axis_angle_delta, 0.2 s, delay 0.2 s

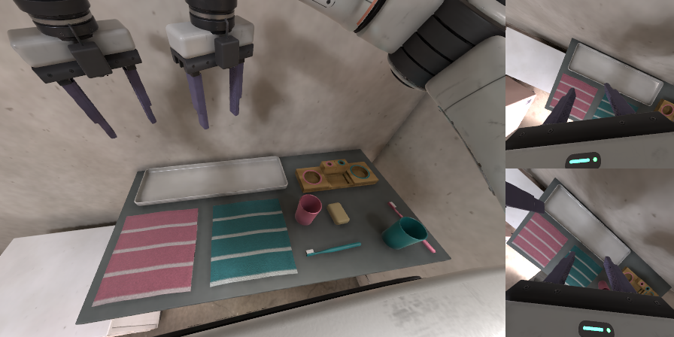R 502 -3 337, 14 8 -99, 50 -86 1, 72. L 505 187 336, 15 8 -99, 50 -87 0, 72. Base. Head -11 49. Camera 147 -14 546, 65 -12 -75, -18 -98 0

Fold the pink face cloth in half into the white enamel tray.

right position: -5.1 5.1 -8.4; rotation: -0.10 0.14 0.98 21.1; gripper: 4.9
left position: -4.8 5.2 -8.4; rotation: -0.11 0.16 0.98 21.4; gripper: 4.9
base: 0.0 0.0 0.0
